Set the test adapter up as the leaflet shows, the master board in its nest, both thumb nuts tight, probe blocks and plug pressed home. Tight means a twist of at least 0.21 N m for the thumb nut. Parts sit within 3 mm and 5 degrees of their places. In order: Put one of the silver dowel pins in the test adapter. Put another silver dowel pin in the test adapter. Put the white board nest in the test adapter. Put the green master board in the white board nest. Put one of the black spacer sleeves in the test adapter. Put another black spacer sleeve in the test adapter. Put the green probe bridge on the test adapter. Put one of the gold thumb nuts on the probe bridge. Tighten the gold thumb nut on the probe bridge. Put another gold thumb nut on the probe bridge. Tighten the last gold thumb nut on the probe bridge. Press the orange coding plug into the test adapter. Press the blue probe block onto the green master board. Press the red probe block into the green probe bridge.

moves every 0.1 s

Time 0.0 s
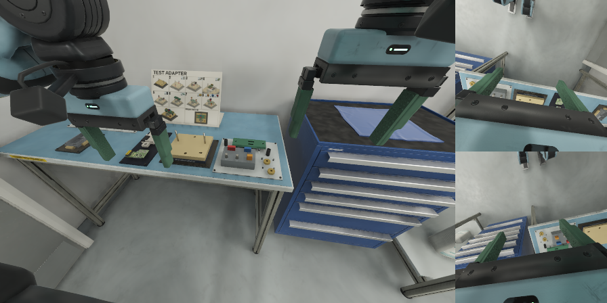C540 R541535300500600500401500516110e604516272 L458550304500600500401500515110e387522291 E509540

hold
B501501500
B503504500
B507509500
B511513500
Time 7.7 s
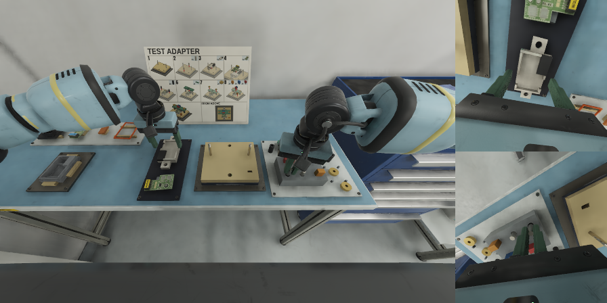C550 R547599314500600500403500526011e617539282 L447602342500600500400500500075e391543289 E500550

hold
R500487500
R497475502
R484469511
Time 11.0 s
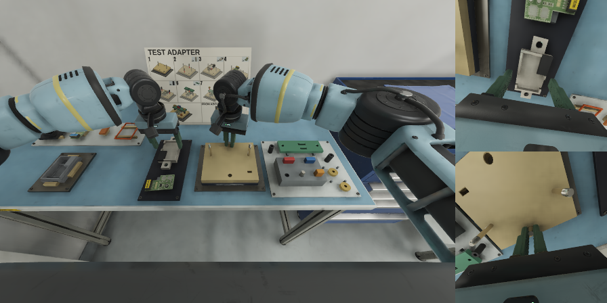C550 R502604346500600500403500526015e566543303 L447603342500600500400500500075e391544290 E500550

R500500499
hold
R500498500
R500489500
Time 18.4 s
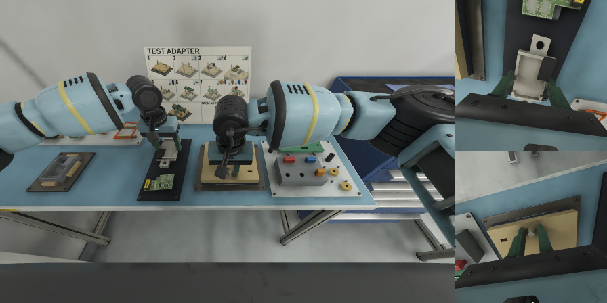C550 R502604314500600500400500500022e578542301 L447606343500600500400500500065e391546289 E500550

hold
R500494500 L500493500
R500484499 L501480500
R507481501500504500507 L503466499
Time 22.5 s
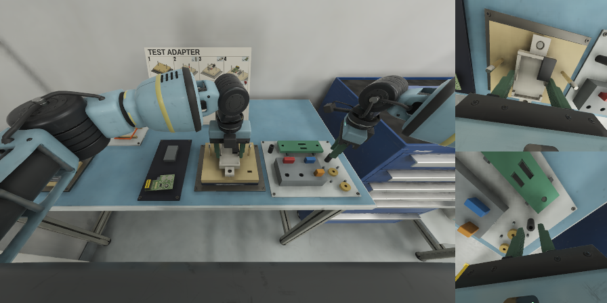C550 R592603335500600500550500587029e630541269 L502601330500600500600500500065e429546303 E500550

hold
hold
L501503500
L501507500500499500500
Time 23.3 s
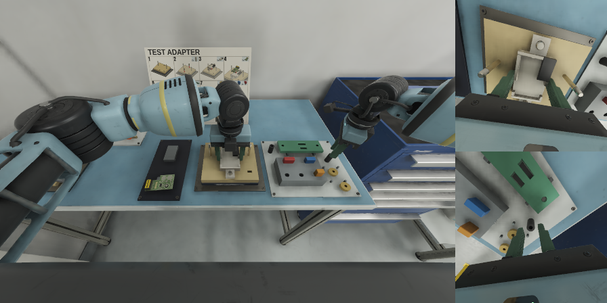C550 R592603335500600500550500587029e630541269 L502604330500600500600500500065e430548303 E500550

hold
L500502500500500500514
L500502500500500500510
hold
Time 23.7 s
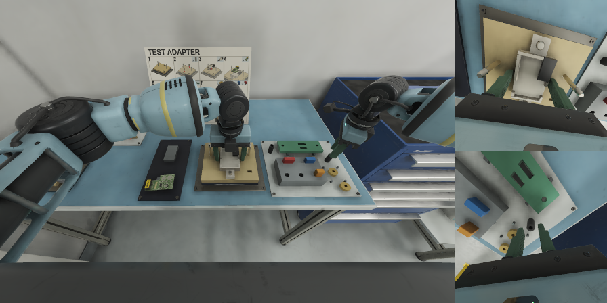C550 R592603335500600500550500587029e630541269 L502605330500600500600500500075e430548303 E500550

hold
L500498500
L500489500
L499480500500499500488e499486501
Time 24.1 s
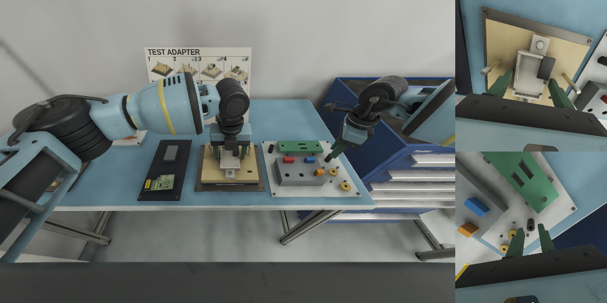C550 R592603335500600500550500587029e630541269 L502601330500600500600500501068e430547303 E500550

L493478498500493500500
L484482494500486500500
L470490490500474500500
L458499486500463500500
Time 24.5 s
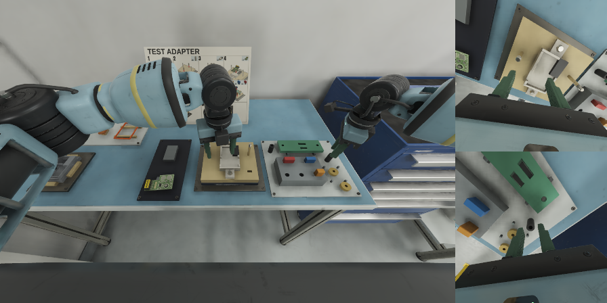C550 R592602335500600500550500587029e630540268 L492595326500600501595500530063e422542302 E500550

L454503483500457500500e454500488
L453503482499456500500e454499484
L454502482499456500500e455500481
L454503481499456500500e456501479
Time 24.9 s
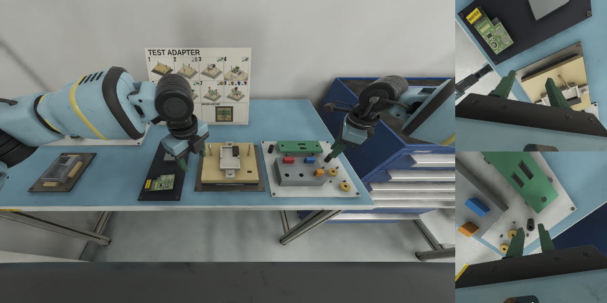C550 R592603335500600500550500587029e630540269 L472596319500600501556499583063e401543295 E500550

L453504482499456500500
L454503484499457500500
L462505487500464500500
L472511490499473501500
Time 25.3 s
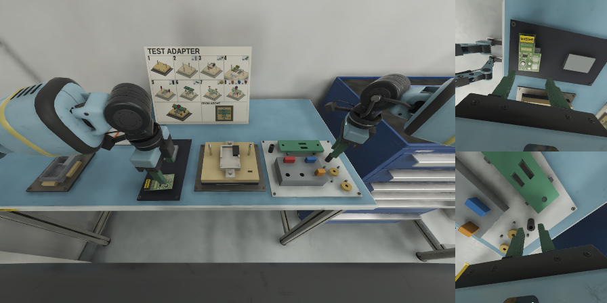C550 R592602335500600500550500587029e631540268 L454598312500600501500499600063e383544284 E500550

L484516495499484501500
L494519498
L498513500
hold
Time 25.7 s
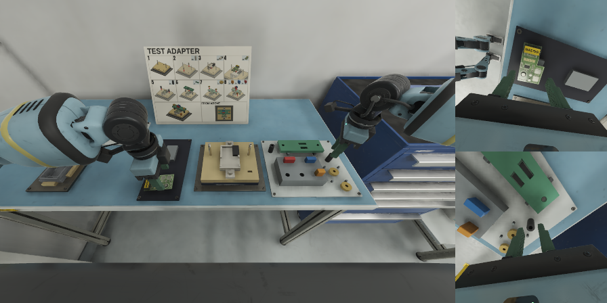C550 R592602335500600500550500587029e630540268 L451604311500600500491500600063e380547281 E500550

L500500500
hold
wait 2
L500506500
L501512499e500502499
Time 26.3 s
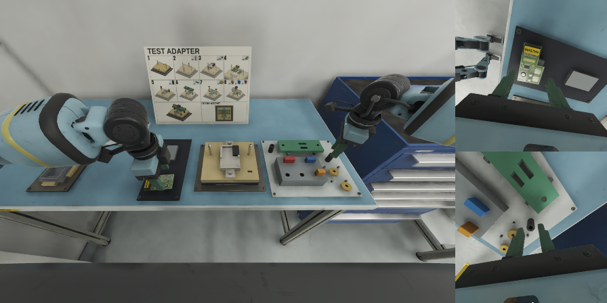C550 R592602335500600500550500587029e630540268 L451605311500600500491500600063e380547281 E500550

L501515499e500503499
L500513500
L499509499
hold
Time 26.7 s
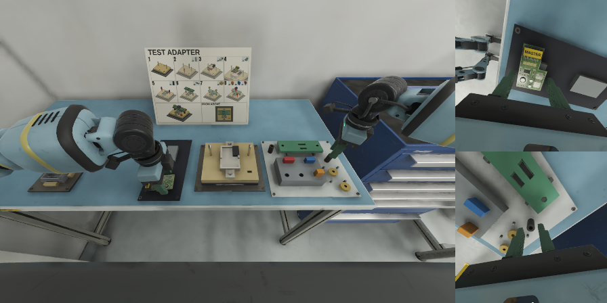C550 R592603335500600500550500587029e630541269 L451611311500600500491500600063e380550281 E500550

hold
L500500500500500500460
L500500500500500500460
L500500500500500500460
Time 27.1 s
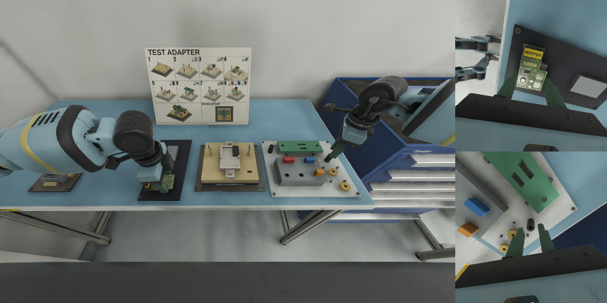C550 R592603335500600500550500587029e630541269 L451611311500600500491500600051e380550281 E500550

L500500500500500500490
L500499500500500500490
L501497500500500500490
L501494500
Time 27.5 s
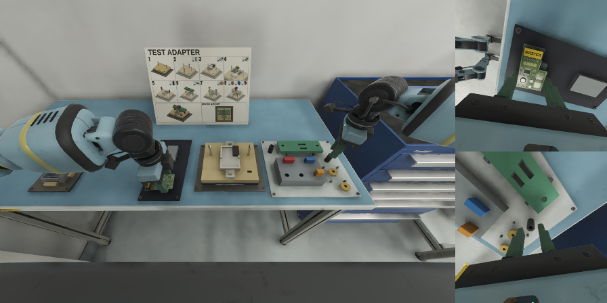C550 R592603335500600500550500587029e630541269 L451610311500600500491500600051e380550281 E500550

hold
hold
hold
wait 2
R500507500 L499488501
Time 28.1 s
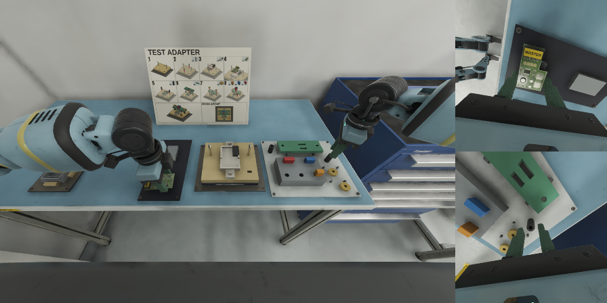C550 R592603335500600500550500587029e630541269 L451609311500600500491500600051e380549281 E500550

R500514500 L499475501
R500517499 L502462501
R500516499501500500471 L507456502500503500500
R500510499 L517465505500515500500e514482513
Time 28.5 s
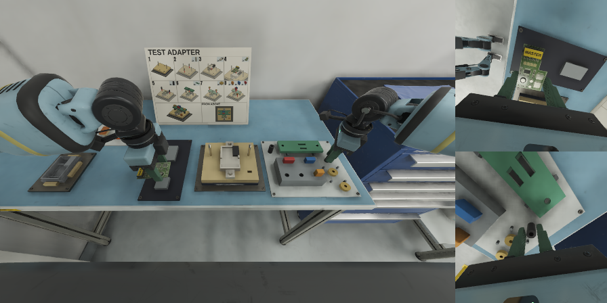C550 R592610335500600500550500587018e630543269 L453592312500600501496499600051e381543282 E500550

L527480507499528500500e523488519
L538492510499537500500e534495525
L546497514500542500500e541498527
L548501513501544500500e544500525
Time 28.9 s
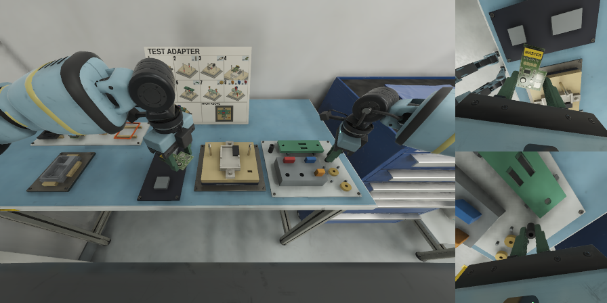C550 R592609334500600500550500587017e630543269 L470588316499600499552501586051e395539292 E500550

L548499513501544500500
L548500514501544500500
R500500500 L547500515501544499500
R500496500 L542499514501544499500
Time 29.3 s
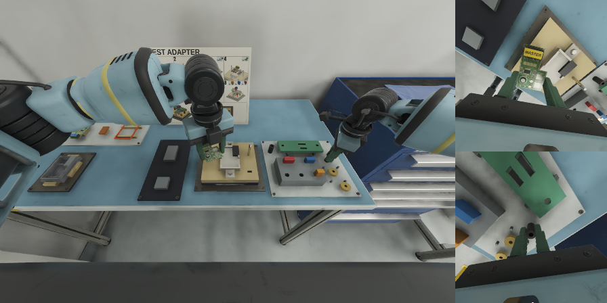C550 R592610335500600500550500587017e630543269 L491588323499600500594500535051e415540300 E500550

R500491500 L535501511501541500500e534498508
L527510508500527500500e526502505
L519519505500512500500e518509503
L510523503501504499500e508511501
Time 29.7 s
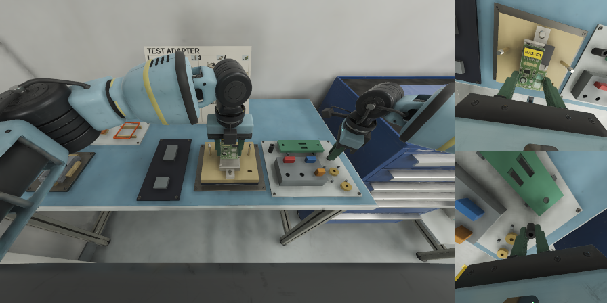C550 R592606334500600500550500587017e631542268 L502593325499600500600501501051e428540303 E500550

R499500500 L502523501
L499513500
hold
hold
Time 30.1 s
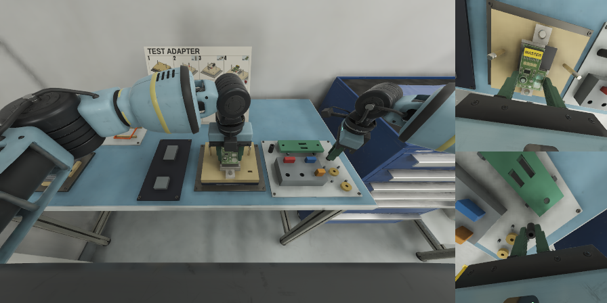C550 R592607334500600500550500587017e631542268 L502598325500600501600500501051e428544303 E500550

L501501500
L501504500
L500509499
L499512499
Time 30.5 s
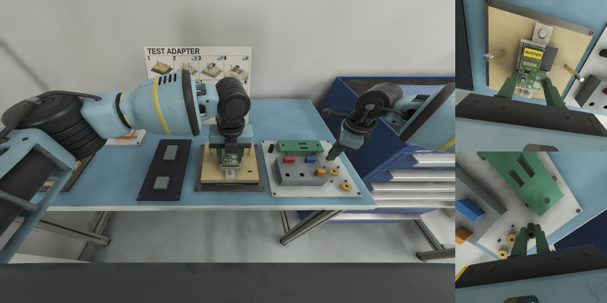C550 R592607334500600500550500587017e631542268 L502601325500600501600500501051e428545303 E500550

L500509500
hold
hold
hold
L500501501500500500515
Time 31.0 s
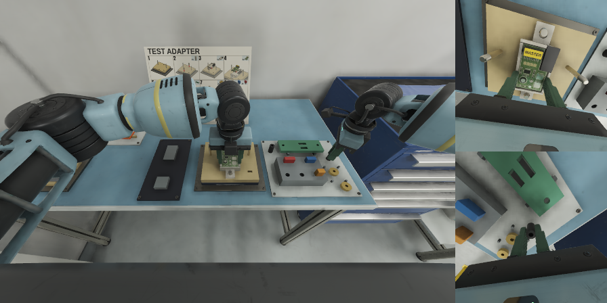C550 R592607334500600500550500587017e631542268 L502602325500600501600500501051e428546303 E500550

L500501501500500500511
hold
hold
R500494500 L500495500
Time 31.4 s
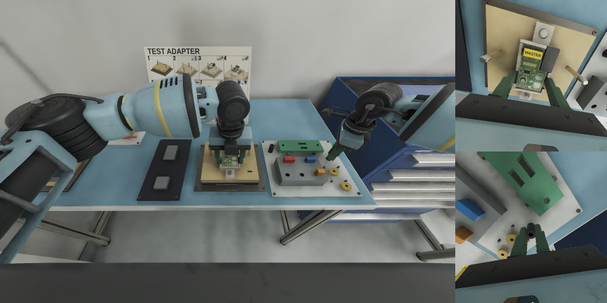C550 R592606334500600500550500587017e631542268 L502602325500600501600500501062e428546303 E500550

R500484500 L500485500
R499470500 L491478499
R498458500e499483500 L476480497
R486458500 L460484496
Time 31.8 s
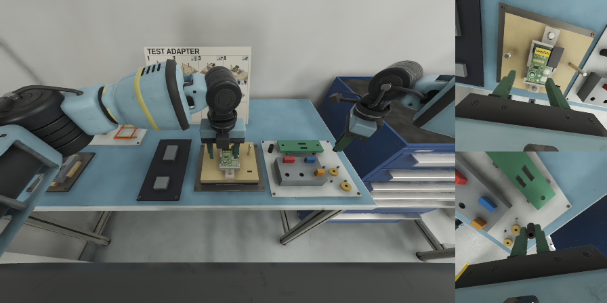C550 R591592335500600501550499587017e631538268 L495594325500600501600500501062e423543302 E500550

R466469501 L447487496
R451483501 L439489495e446494483
R445493501 L437489494e446493478
R442498501 L438489493e448495473
